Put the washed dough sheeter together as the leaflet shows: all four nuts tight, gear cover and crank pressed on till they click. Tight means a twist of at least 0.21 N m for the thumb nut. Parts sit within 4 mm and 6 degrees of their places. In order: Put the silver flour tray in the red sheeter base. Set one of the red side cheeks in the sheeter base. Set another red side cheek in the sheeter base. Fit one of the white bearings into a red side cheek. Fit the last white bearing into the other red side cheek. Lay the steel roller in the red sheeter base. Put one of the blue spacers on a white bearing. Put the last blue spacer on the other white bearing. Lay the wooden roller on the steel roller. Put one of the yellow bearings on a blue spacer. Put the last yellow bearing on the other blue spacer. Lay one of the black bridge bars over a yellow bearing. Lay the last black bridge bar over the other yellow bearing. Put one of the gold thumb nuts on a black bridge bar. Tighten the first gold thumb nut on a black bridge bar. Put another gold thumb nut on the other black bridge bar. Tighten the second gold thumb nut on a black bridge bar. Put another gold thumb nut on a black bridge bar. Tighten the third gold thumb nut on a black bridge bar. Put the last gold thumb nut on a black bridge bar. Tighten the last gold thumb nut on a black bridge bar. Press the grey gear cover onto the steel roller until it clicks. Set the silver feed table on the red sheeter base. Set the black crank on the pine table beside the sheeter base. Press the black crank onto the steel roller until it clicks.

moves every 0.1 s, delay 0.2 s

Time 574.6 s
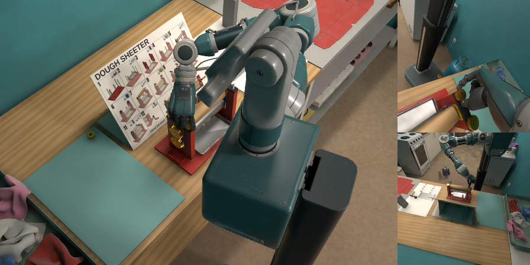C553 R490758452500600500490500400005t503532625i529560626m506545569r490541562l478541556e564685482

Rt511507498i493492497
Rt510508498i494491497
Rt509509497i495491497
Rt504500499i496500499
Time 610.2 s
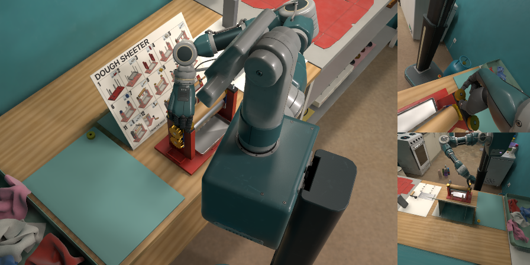C553 R489758452500600500491500400012t508528624i516564626m506545569r490541562l478541556e564686482

Ri499504500
hold
hold
hold
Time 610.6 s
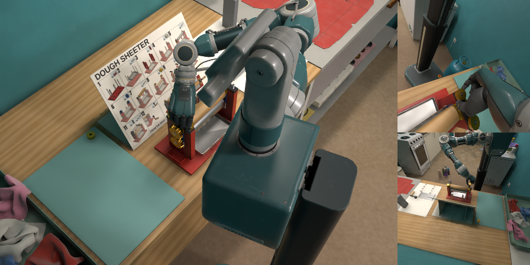C553 R490758452500600500490500400019t514523624i515568625m506545569r490541562l478541556e564686482

hold
Rt500501500m500500502r500500502l500500501
Ri500501500r500499503l500498503
Rm500500502r500499503
R501500499t500499501i500502500m500500502l501499502
R502499499r500500501
Rt500505500i500494500m500499503
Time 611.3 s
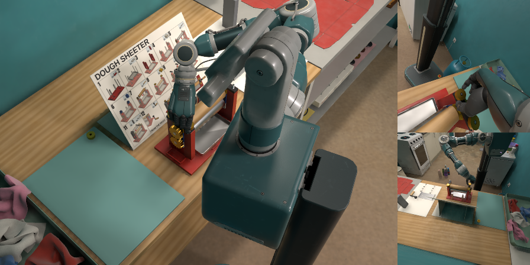C553 R490758452500600500490500400020t515523624i515571626m506545571r490540565l478539559e564686482

Rt500506500i500494500
Rt500506500i500494500
Rt500505500i500496500
Rt501514496i502485496m500500498r500500499l500500499
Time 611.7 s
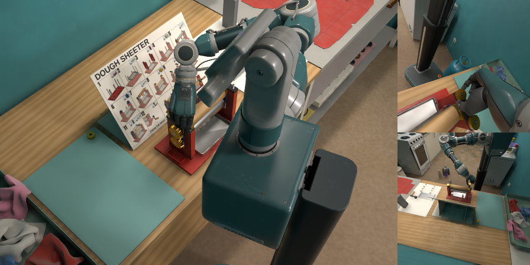C553 R490758452500600500490500400015t515525625i515567626m507544574r490540566l479539559e565685482

Rt503527490i505472489m500500497r500500497l500500498
Rt505538483i507462481m500500497l500500497
Rt505537483m500500497r500500497
R502499498t505537483i504463481m500500497r500500497l501501498
Rm500500497l501501498
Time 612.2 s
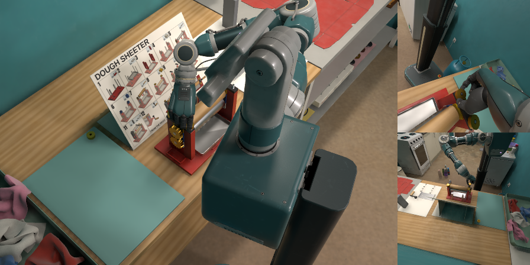C553 R490758452500600500490500400011t515529624i519565626m507544572r490540563l479539557e564685482

Rm500500497r500500497l500501498
hold
Rm500500497r500501497l500500498
hold
Rm500500497r500501498l500501498
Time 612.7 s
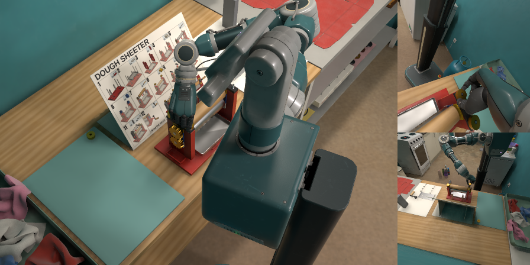C553 R490758452500600500491500400011t514529624i515565625m507544567r490540559l479540554e565685482

hold
hold
Rm500501499r500501499l500501499
R500499498
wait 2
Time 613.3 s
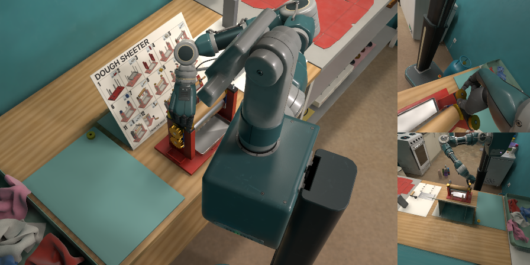C553 R490758452500600500491500400011t514529624i515565625m507545563r490542556l478542551e565685482

R500499498500503500500
R500499498500506500500
R500499498500507500500
R500499498500508500500t508538482r500501499
R500499499500508500500
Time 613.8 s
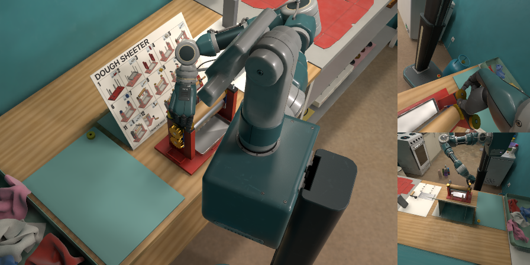C553 R490758452500600500486500401011t513529624i515564625m507545563r490542556l478542551e565684482

R500499499500508501500
R500499499500508501500
R500498499500508500500
R500498499500506500500
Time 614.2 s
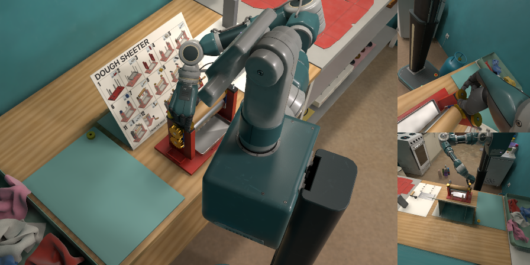C553 R490758452500600500476500403011t512529624i516564625m507545563r490543556l478542551e567682482

R499499499501504500500
R500499499501503500500t512538482
R500498499500503500500
R500499499500503500500
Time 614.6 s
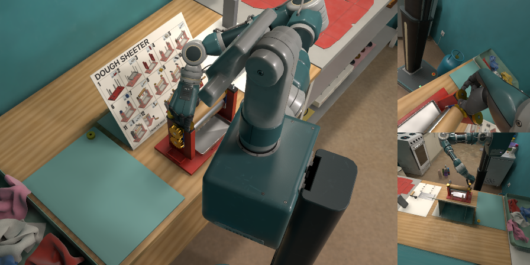C553 R490758452500600500470500405011t511529624i516565625m507545563r490543556l478542551e568679482

R500499499500503500500
R500498499501503500500
R500498499500503500500
R500499499500504501500
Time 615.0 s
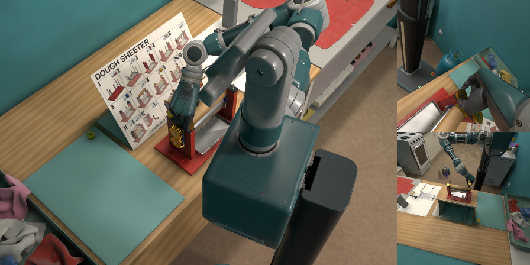C553 R490758452500600500466500406011t512529624i516565625m507545563r490543556l478542551e569679481

R500499499500504501500
R500498499501503500500t513538482i507464482
R499498499500503500500
R499498499500503500500
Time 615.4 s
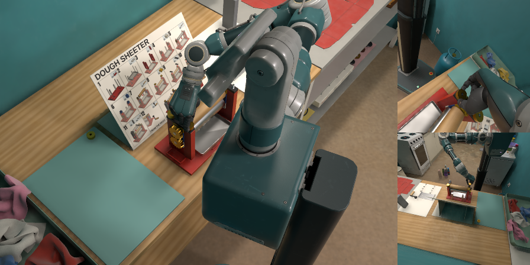C553 R490758452500600500463500407011t512529624i516565625m507545563r490543556l478542551e569677481

R500499499500504500500
R500500498500499500500
hold
hold
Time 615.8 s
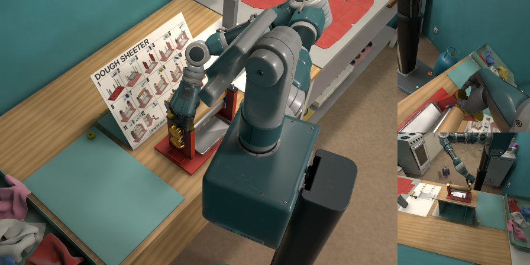C553 R490758452500600500460500408011t513528624i515565625m507545563r490543556l478542551e570677481

hold
hold
R500499499500504500500
R500499499500507500500
R501499499500509500500
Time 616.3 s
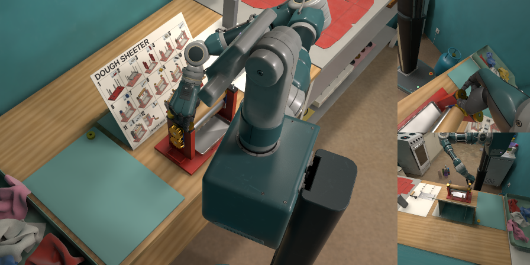C553 R490758452500600499462499407011t514528624i515565625m507545563r490543556l478542551e569677481

R501499499500508500500
R501499499500506500500
R500499499500505500500
R500499499501504500500
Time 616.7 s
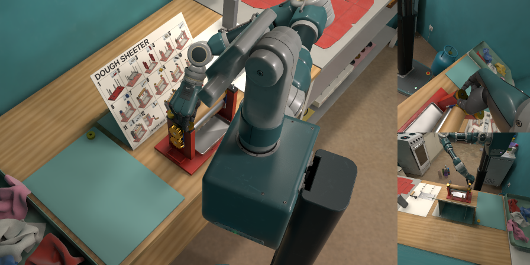C553 R490758452500600499453499412011t513529624i515565625m507545563r490543556l478542551e570675481

R500499499501504500500t514538482
hold
R500500499500500500500
hold
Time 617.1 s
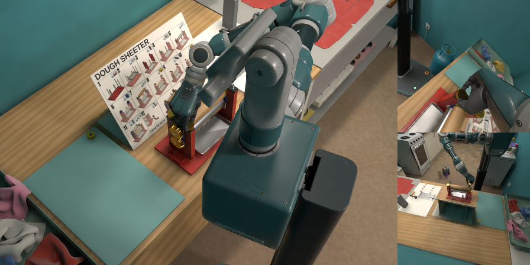C553 R490758452501600500450500414011t513529624i515565625m507545563r490543556l478542551e571674480

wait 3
Rt512535485i506467485
Rt506517495i502484495
Rt500499500i499500500
Rt500499500i499501500
Rt501498500i500501500
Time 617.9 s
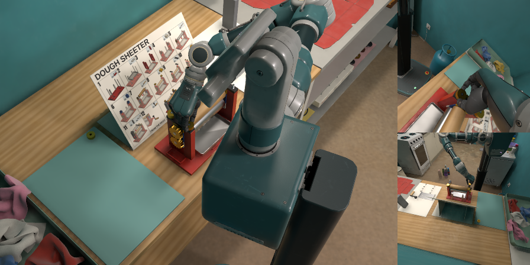C553 R490758452500600500451500413012t513528624i515565626m507545563r490543556l478542551e571674481

Rt501498500i500501500
R500499498t501497500i500503500
Rt501492500i500509499m500499505r500498504l500498504
Rt501490500i500512499m500498507l500499503
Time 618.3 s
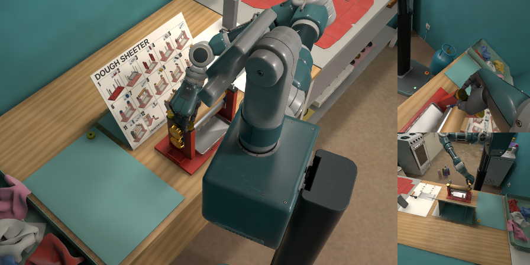C553 R490758452500600500450500413016t513525624i515568626m507545563r490543556l478542551e571674481

Rt501493500i500506500m500498507r500498507l501498505
Rt501497500m499500506r500500504l500500503
Rr500500502l500500503
Rm500501503r500500502l500500502
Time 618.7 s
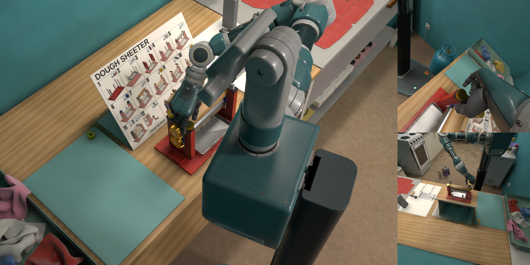C553 R490758452500600500450500413029t514516624i515578625m507543570r490541562l478540555e571674480

hold
Rm500500501r500500502l500500501
Rr500500502l501499502
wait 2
R500492498
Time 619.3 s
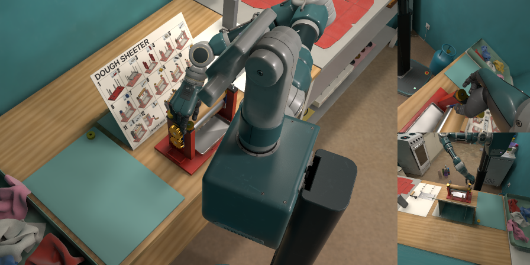C553 R490758452500600500450500413030t515516624i515577626m506543574r490541566l479539559e571674481

R500484498
R496477496500501500500
R492476493500503500500
R481482489500509500500
R471492486500514500500
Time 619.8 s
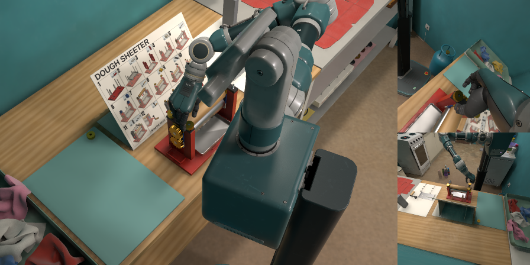C553 R490753451500600500450500414030t515516624i515577626m506543574r490541566l479539560e572671480

R464498484500518500500
R461500485501519500500
R461501485501519500500
R460502484500518500500
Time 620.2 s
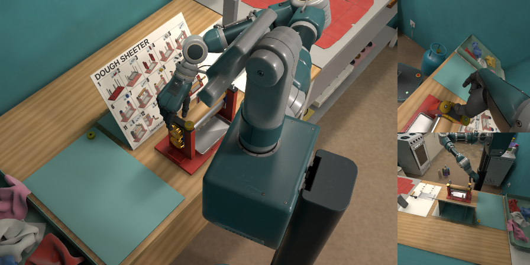C553 R482749447501600500439500421030t515516624i515577626m506543574r490541566l479539560e569678481

R460501485500518501500
R460500485500519501500
R462499485501519501500
R463499485501519500500
